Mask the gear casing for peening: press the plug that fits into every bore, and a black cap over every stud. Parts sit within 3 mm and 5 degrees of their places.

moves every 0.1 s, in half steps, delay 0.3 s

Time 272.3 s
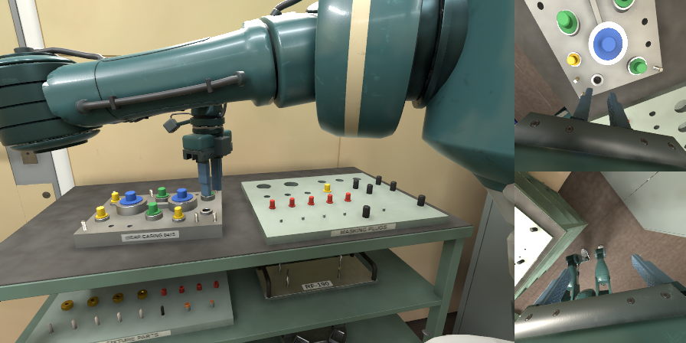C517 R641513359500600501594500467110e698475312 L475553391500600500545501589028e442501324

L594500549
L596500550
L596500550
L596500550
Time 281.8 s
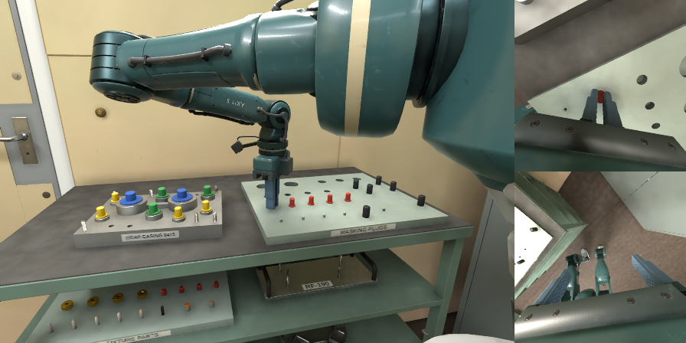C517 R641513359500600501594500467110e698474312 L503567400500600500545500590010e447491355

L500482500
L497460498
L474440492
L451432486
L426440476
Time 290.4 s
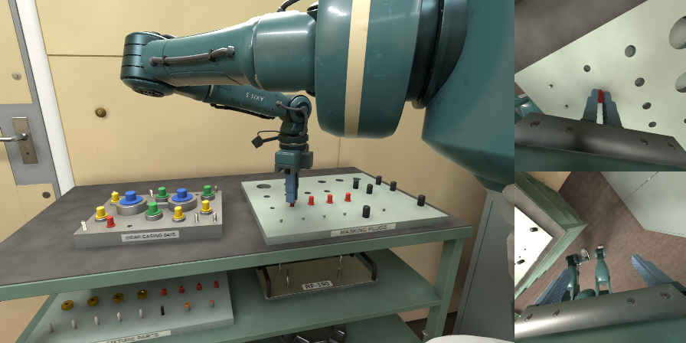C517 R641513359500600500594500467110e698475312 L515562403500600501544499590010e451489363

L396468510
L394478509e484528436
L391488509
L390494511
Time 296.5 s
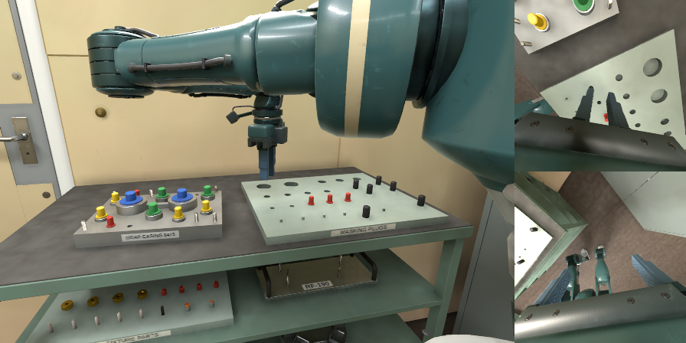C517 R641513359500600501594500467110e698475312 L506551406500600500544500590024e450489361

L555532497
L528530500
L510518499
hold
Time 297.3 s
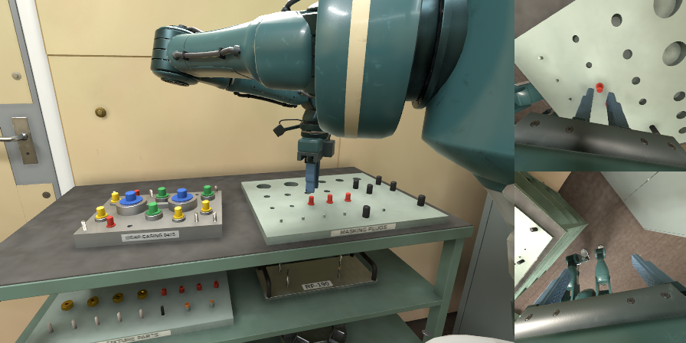C517 R641513359500600501594500467110e698474312 L528559405500600500544500590024e461485377

L500538500
L500538500
L498530499500500500476
L500518500
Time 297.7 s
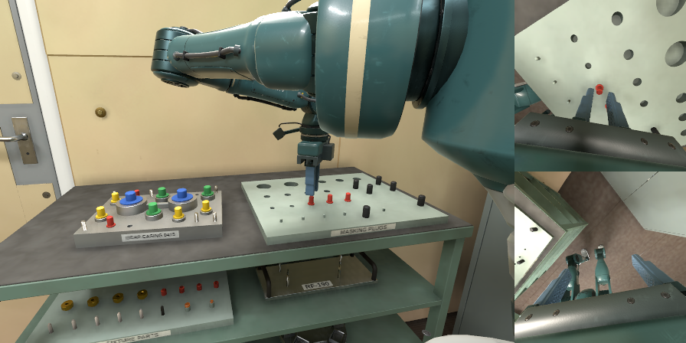C517 R641513359500600501594500467110e698474312 L528563406500600500544500590024e462486378

L500508500
hold
L500502500
hold
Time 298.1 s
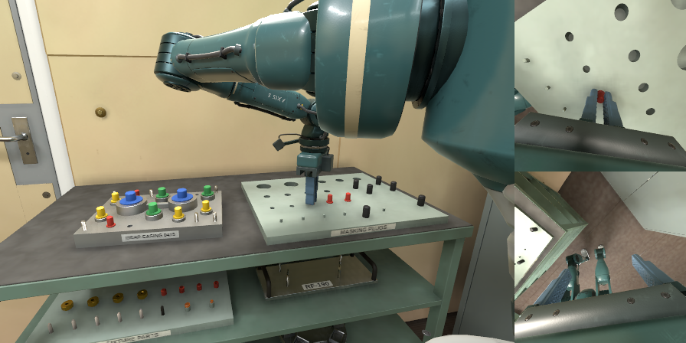C517 R641513359500600501594500467110e698474312 L528567406500600500544500590011e462488379

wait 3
L500482500
L495460497
L471442490
L445436483
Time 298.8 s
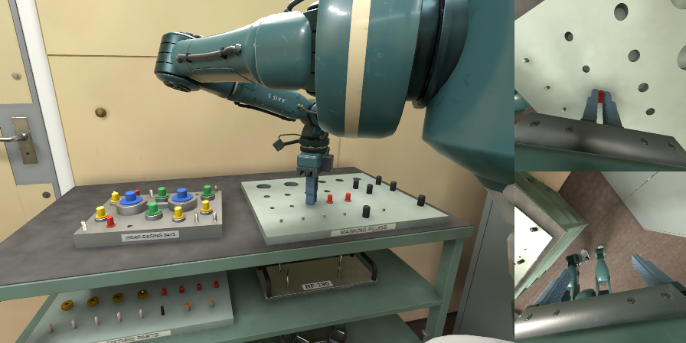C517 R641513359500600501594500467110e698475312 L528566406500600500544500590010e462487378

L420444475
L405460469
L397476467
L393486466
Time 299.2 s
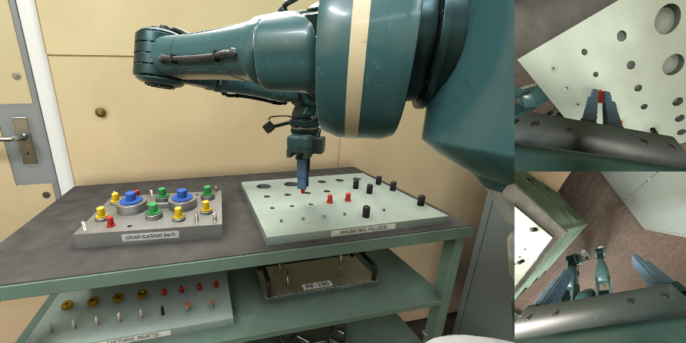C517 R641513359500600501594500467110e698474312 L517553402501600501544499590010e452488365

L391494465e471546382
L392500464
L393502466
L391502465
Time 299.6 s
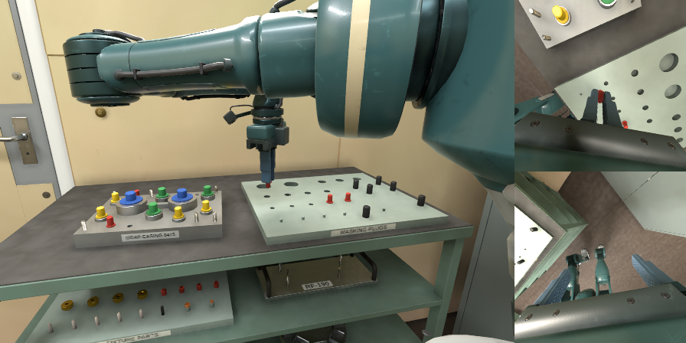C517 R641513359500600501594500467110e698474312 L495549394501600500544499590010e443496340

L391502465e506520409
L391500465e512522419
L391500465e514514432
L393502466e510492441
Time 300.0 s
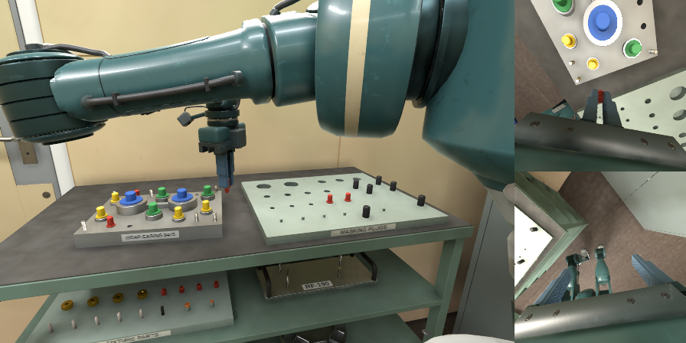C517 R641513358500600500594500467110e698474312 L472550387501600500544499590010e443502318

L393506466e508476449
L394508467e508484461
L402520470e508494470
L415532472e506502481
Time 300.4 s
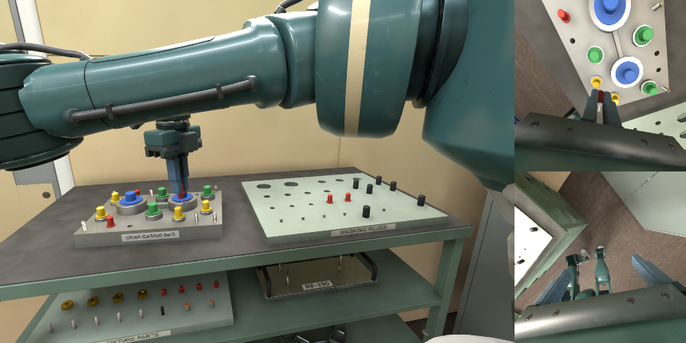C517 R641513359500600500594500467110e698474312 L449550379501600500544500590010e445502304

L442536481e504502489
L470532492e503506495
L488520498
hold
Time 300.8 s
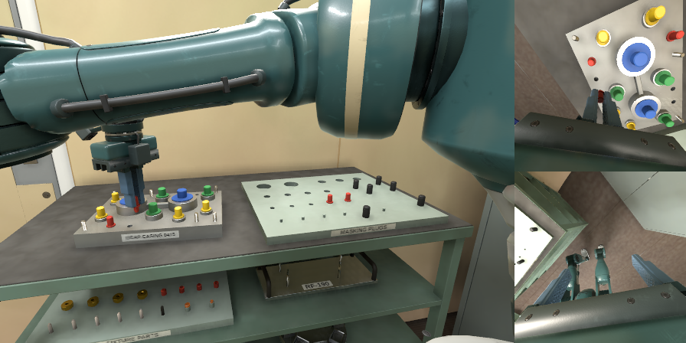C517 R641513358500600501594500467110e698475312 L431556373501600500544500590010e447502299

hold
hold
L500508500
L501516498
L500522500
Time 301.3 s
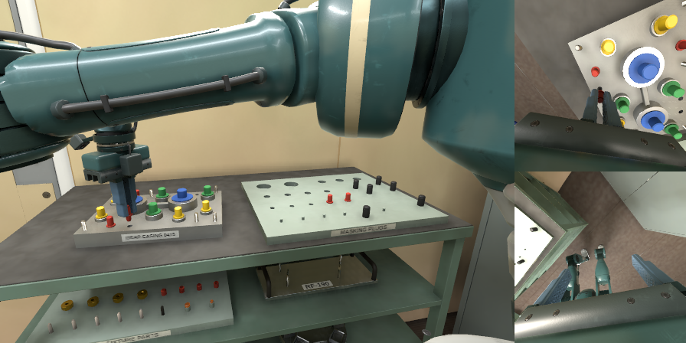C517 R641513359500600501594500467110e698474312 L430559372500600500544500590010e447502299

L500526500
L500528500
L500526500
L500524500e502512501
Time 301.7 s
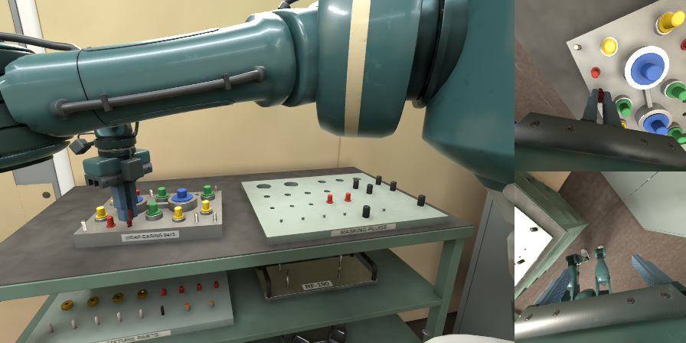C517 R641513359500600501594500467110e698474312 L430562372500600500544500590010e447503300

L500526500
L500512500
L500498500
L500494500
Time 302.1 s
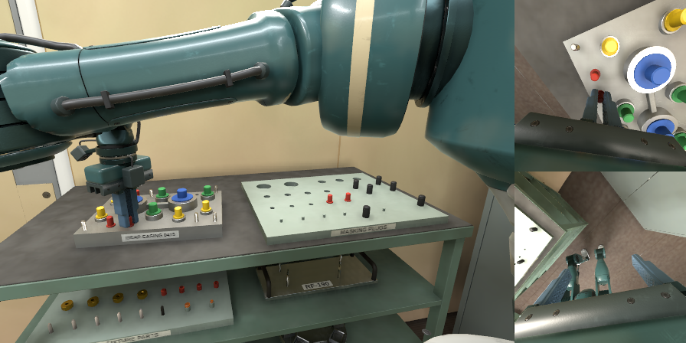C517 R641513358500600501594500467110e698474312 L430564372499600500544500590010e447504300

hold
hold
hold
L500494500500502500514
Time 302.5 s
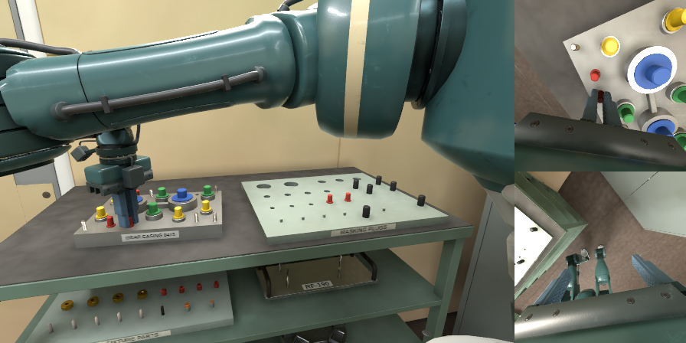C517 R641513359500600500594500467110e698475312 L430564372500600500544500590010e447503299

hold
hold
hold
L500490500
L502472501
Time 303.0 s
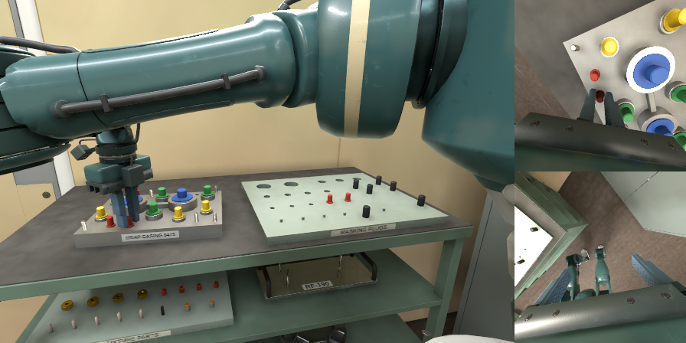C517 R641513359500600501594500467110e698474312 L429564372500600500544500590024e447503299

L519458506e499496502
L549456514e498498503
L578466524e495498513
L596482529e492498523
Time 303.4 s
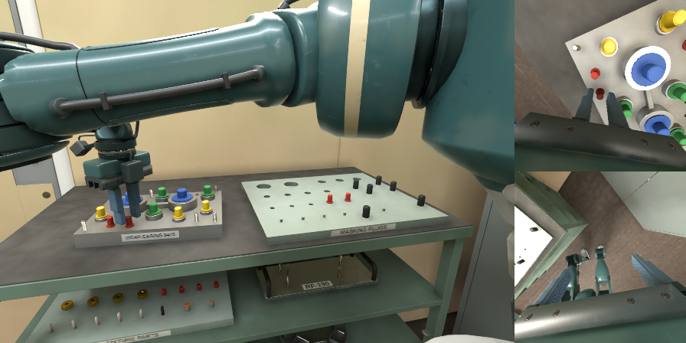C517 R641513359500600501594500467110e698474312 L430560372500600500544500590024e447502299

L603494533e489500531
L604500532e489500544
L604500532e488500553
L604500532e488496562
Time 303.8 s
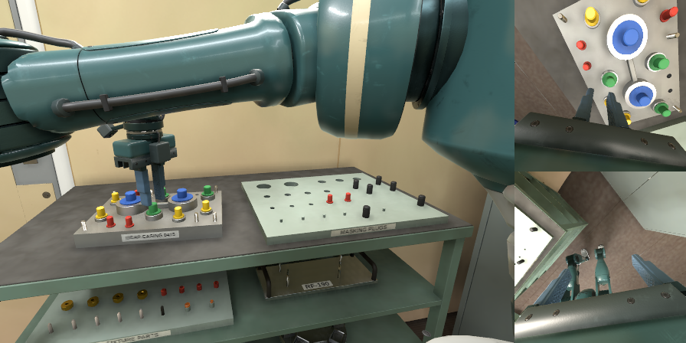C517 R641513359500600500594500467110e698474312 L447553378500600500544500590024e445501304

L604500532e490492575
L606500533
L606500533
L605500530
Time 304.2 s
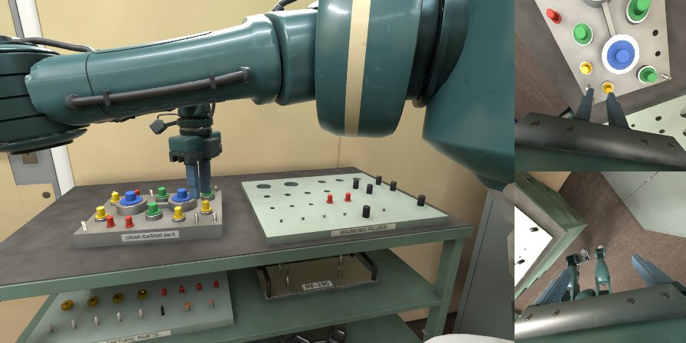C517 R641513359500600501594500467110e698474312 L470553385499600500544500590024e442500318

L604500532
L604500532
L604500532
L604500532
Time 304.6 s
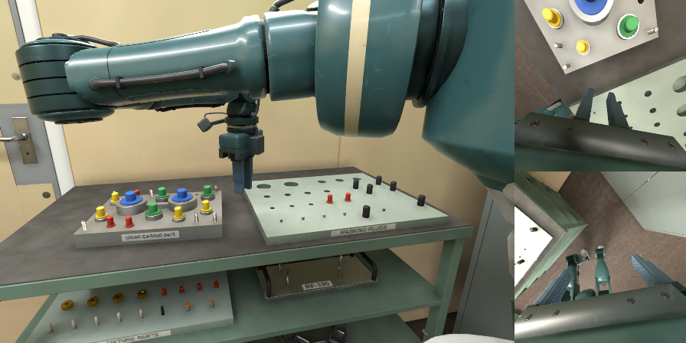C517 R641513359500600501594500467110e698474312 L493553392499600500544500590024e443495340

L606500533
L606498533e570468607
L600504531e573470594
L592510529e578478581
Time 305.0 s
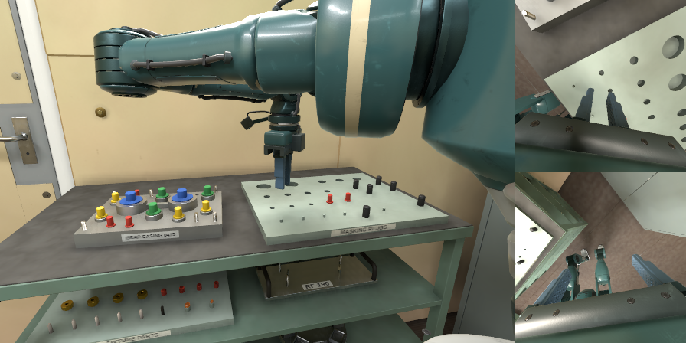C517 R641513359500600501594500467110e698474312 L515553400499600500544500590024e453488366

L574520524
L547526515
L523520508
hold
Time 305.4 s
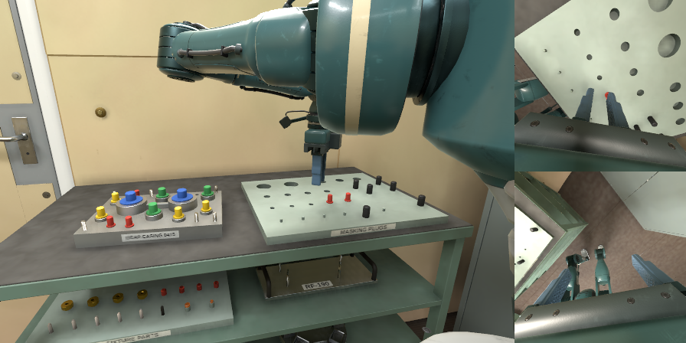C517 R641513358500600500594500467110e698475312 L536555406499600500544500590024e468483384

L502502501
hold
hold
L498522499
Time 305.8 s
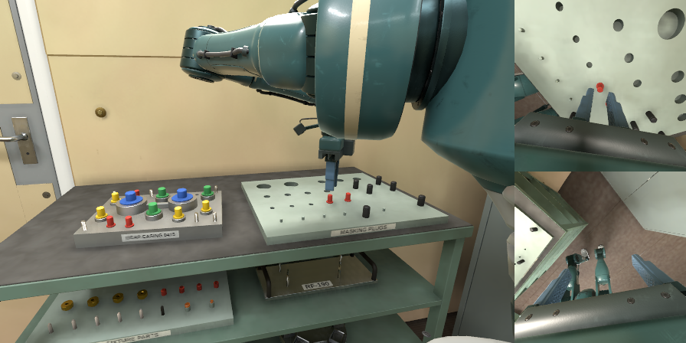C517 R641513359500600501594500467110e698475312 L540558408500600500544500590024e471484387

L498542499
L497542501
L499530502500500500475
L500518500
hold
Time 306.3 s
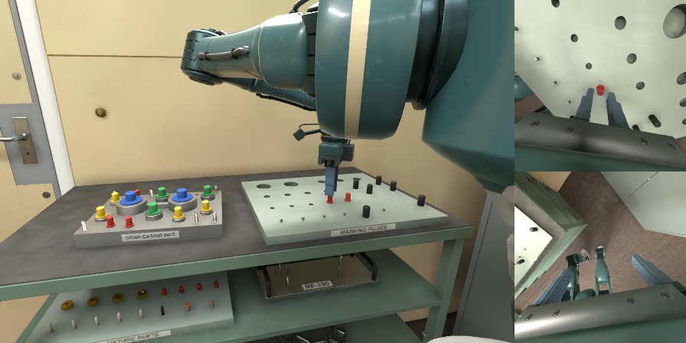C517 R641513359500600501594500467110e698475312 L540564408500600500544500590024e472486387

L500504500
hold
hold
L500486500
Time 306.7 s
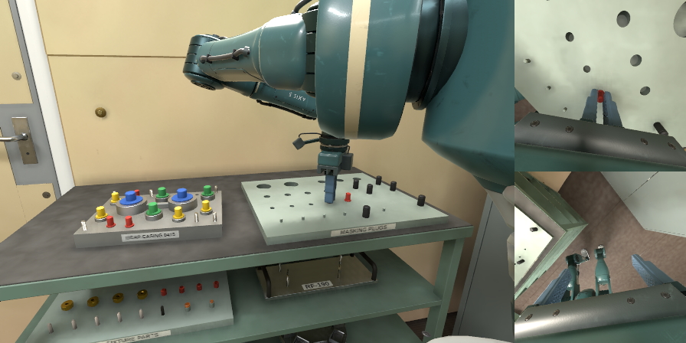C517 R641513358500600501594500467110e698475312 L540567408500600500544500590010e472487388

L496466500
L477444501
L452436503
L427444507
L408460508
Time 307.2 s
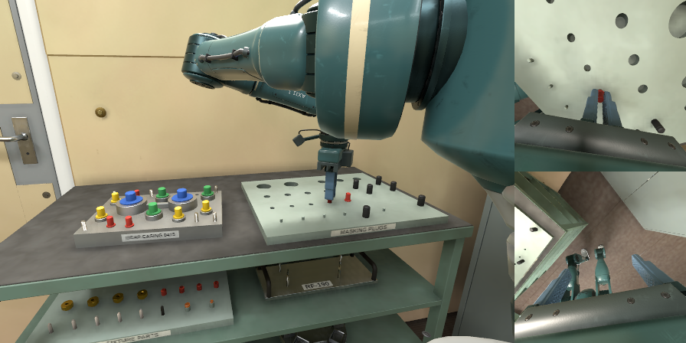C517 R641513359500600500594500467110e698475312 L539562408500600500545500590010e469485385

L401474508
L397484508
L397492508
L397496508
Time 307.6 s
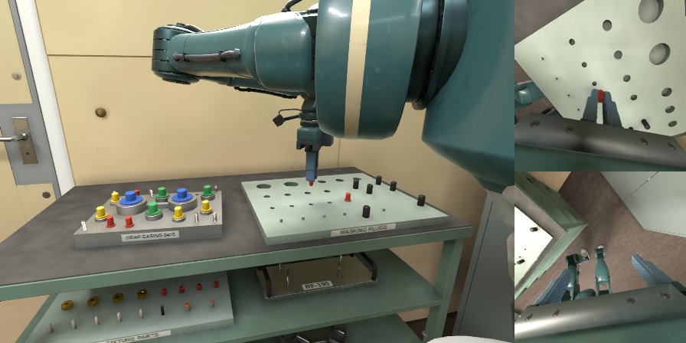C517 R641513359500600501594500467110e698475312 L523551409501600500544500590010e456486371

L396498510
L394500509
L395502507
L395502507e486518448
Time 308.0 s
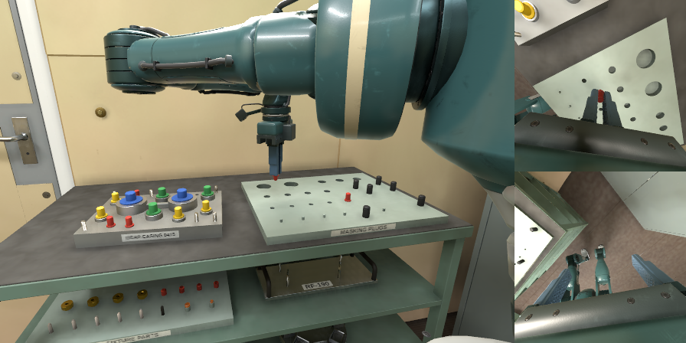C517 R641513359500600501594500467110e698475312 L500550410500600500544500590010e447491355

L396500510e490522457
L396500510
L397506508
L398510509
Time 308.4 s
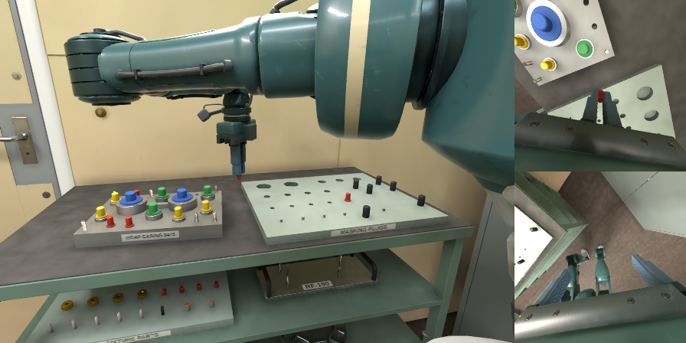C517 R641513359500600501594500467110e698474312 L477550412500600500544500590010e443495344

L407520509
L420530507
L447534504
L473530503
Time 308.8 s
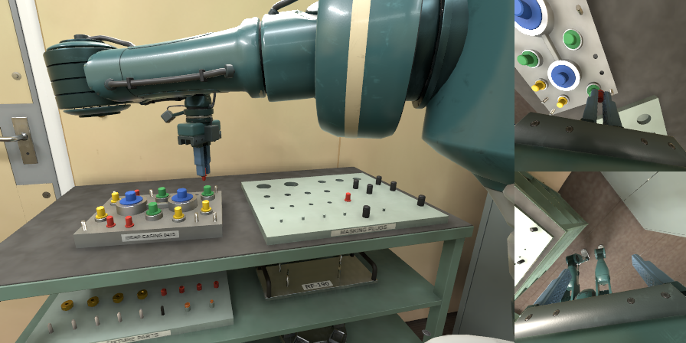C517 R641513359500600501594500467110e698474312 L455551413500600500544500590010e443496339

L490518501
hold
hold
hold
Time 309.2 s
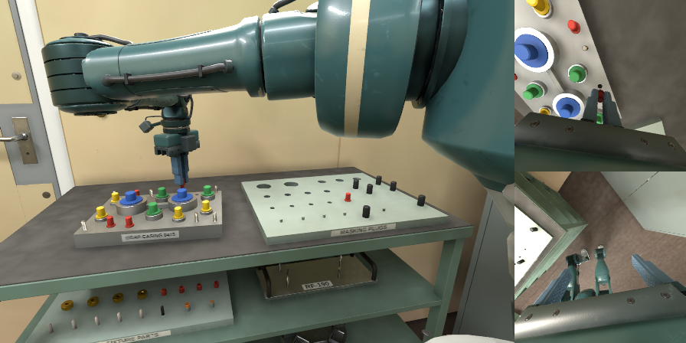C517 R641513359500600501594500467110e698474312 L445558414500600500544500590010e443495339

L503508499
L503518499e501510498
L502524501e501504503
L499524502e501500503
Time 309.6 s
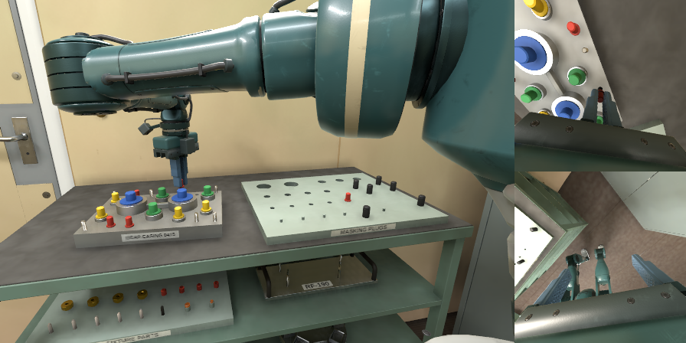C517 R641513359500600501594500467110e698474312 L445559414500600500544500590010e443495339

L500526500
L500526500
L501524498
L500526500
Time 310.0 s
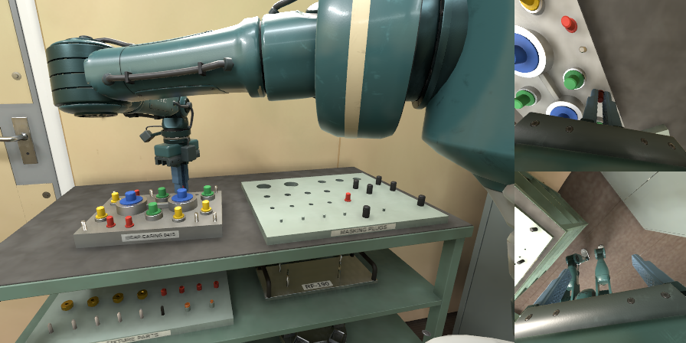C517 R641513359500600501594500467110e698474312 L445564414500600500544500590010e443496340

L500512500
L500498500
L500494500
hold
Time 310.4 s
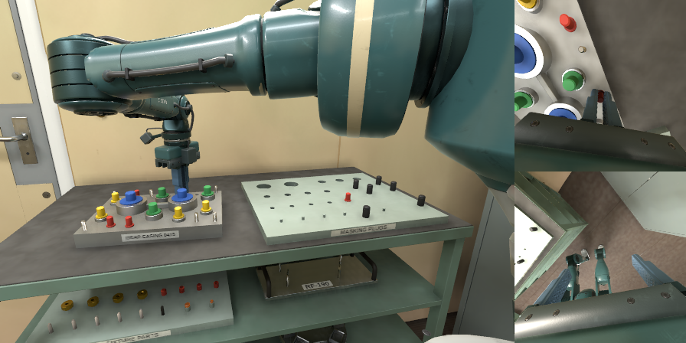C517 R641513358500600501594500467110e698475312 L445564414499600500544500590010e443496340

hold
hold
L502494501500500500514
hold
L501496498
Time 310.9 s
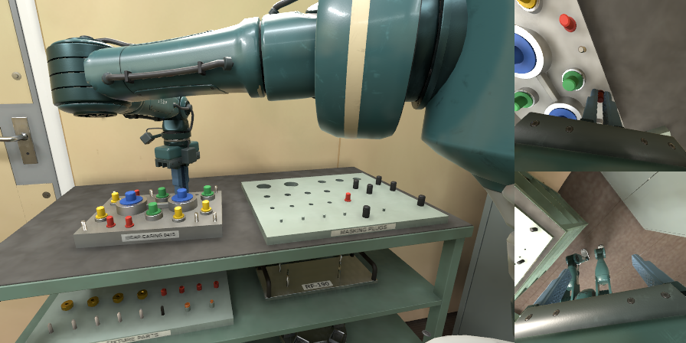C517 R641513359500600500594500467110e698474312 L445564414500600500544500590010e443496340

hold
L498498499
L500480500
L507462499
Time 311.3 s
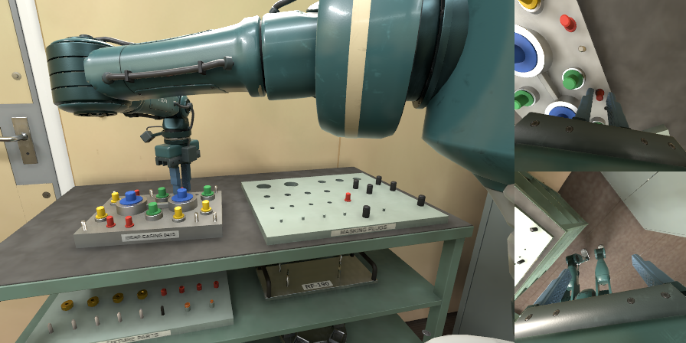C517 R641513359500600501594500467110e698474312 L445563414499600500544500590024e443496340

L538456498
L571462497
L597476495e503504511
L609490495
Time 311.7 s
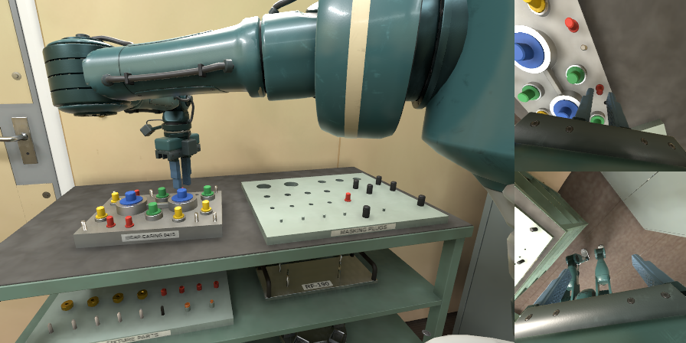C517 R641513359500600501594500467110e698474312 L448557414500600500544500590024e443496339

L611498494
L611502494
L611500494
L613500495
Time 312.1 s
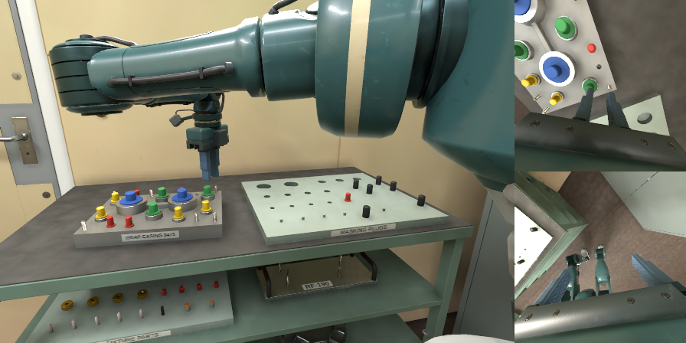C517 R641513359500600501594500467110e698474312 L471553413499600500544500590024e443495343

L611500494
L611500494
L611500494
L613500495e546476577
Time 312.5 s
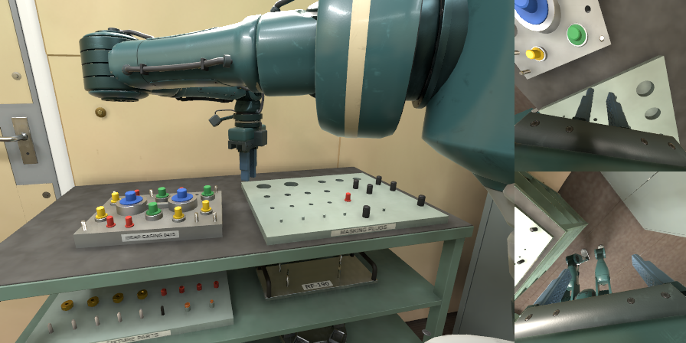C517 R641513359500600501594500467110e698474312 L495554412499600500544500590024e447491355

L613500495e556472580
L610498496e564470578
L611498494
L610500496
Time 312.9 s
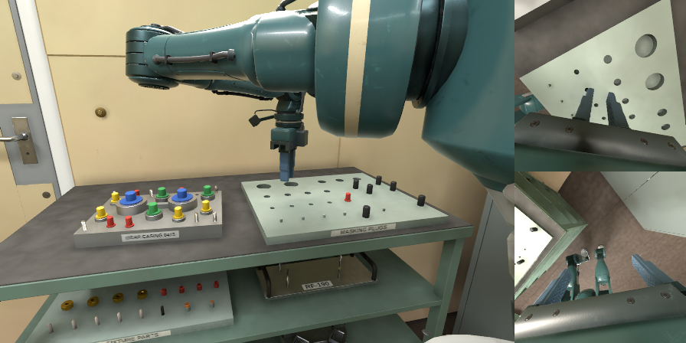C517 R641513359500600501594500467110e698474312 L519553411499600500544500590024e457485372

L604508495
L593516495
L565524498
L538526498
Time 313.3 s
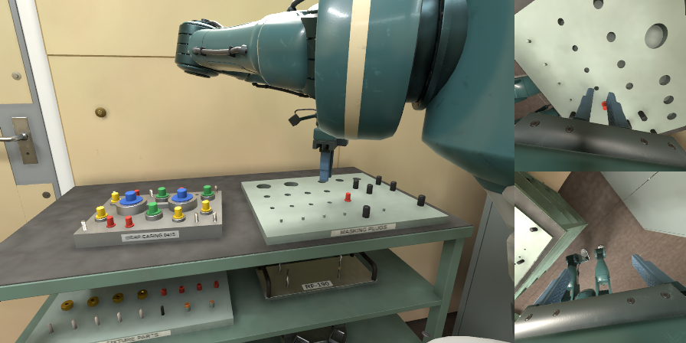C517 R641513359500600501594500467110e698475312 L543554411499600500544500590024e474481388

L514516499
L503506499501500498500
L499500502
hold
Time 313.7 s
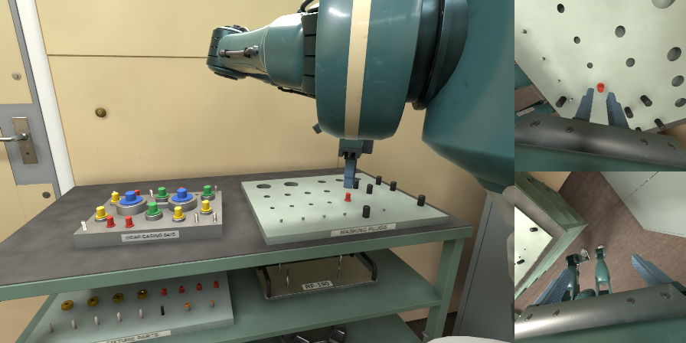C517 R641513359500600501594500467110e698475312 L553559410499600500544500590024e483483394

hold
hold
L500520500
L500540500
L500542500e510512506
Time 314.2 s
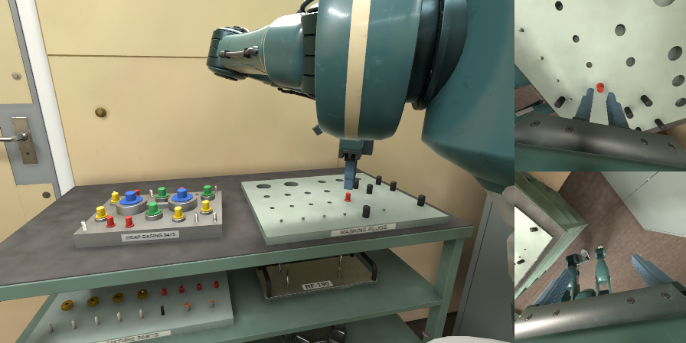C517 R641513359500600501594500467110e698475312 L553559410500600500544500590024e483483394

L500530500500500500475e507506504
L500518500
L498510499
hold
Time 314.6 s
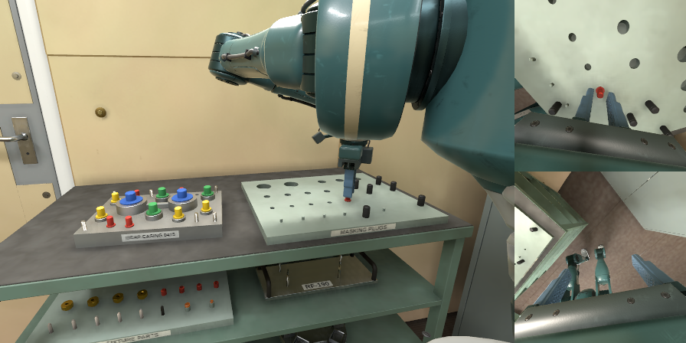C517 R641513359500600500594500467110e698475312 L553566411500600500544500590024e484485395

hold
hold
hold
hold
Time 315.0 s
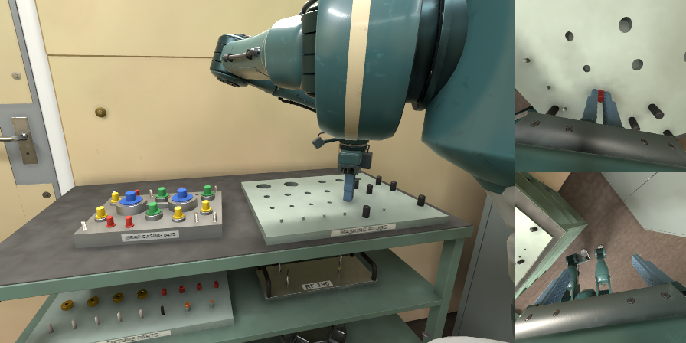C517 R641513359500600501594500467110e698475312 L553567411500600501544500590010e484486395

L500484500
L496464500
L474444501
L450436504
L426446504
L407460505
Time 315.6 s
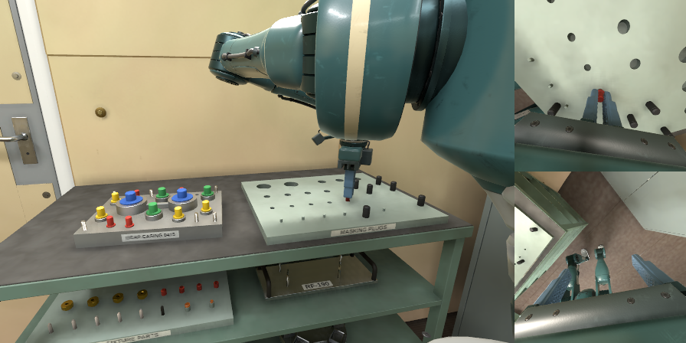C517 R641513359500600500594500467110e698475312 L552562410500600501544500590010e481483393

L398474506e420504434
L395484507e428510432
L395492507
L395498507
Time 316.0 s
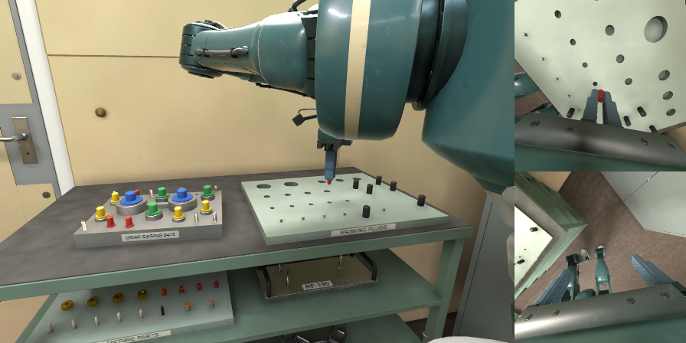C517 R641513359500600501594500467110e698474312 L535551411500600501544499590010e464482380

L395498507
L392500508
L393500506
L395500507e472526436
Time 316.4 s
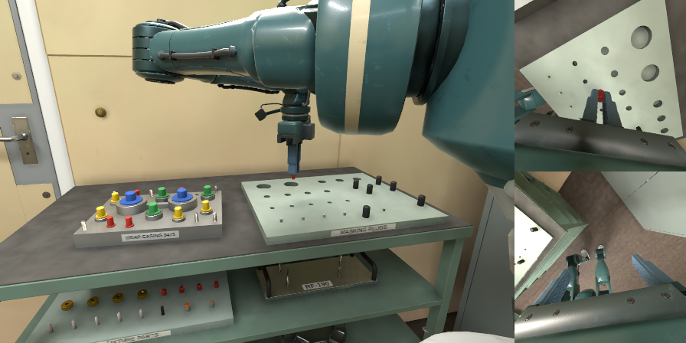C517 R641513359500600501594500467110e698474312 L512550412500600500544500590010e451487364

L395500507e480526442
L395500507e486524453
L394502509e488520456
L395504507
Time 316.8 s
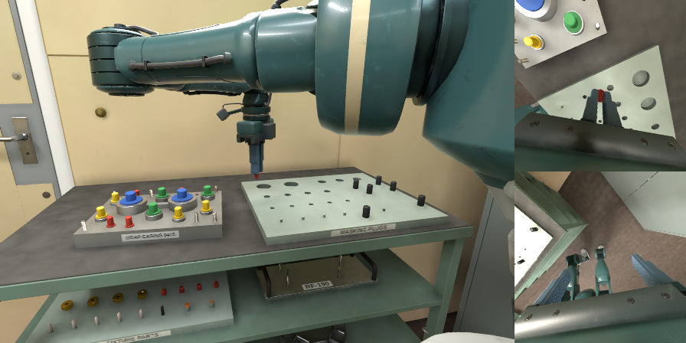C517 R641513358500600500594500467110e698475312 L489550413500600500544500590010e445492350

L402512506
L415522504
L441526503
L469526503
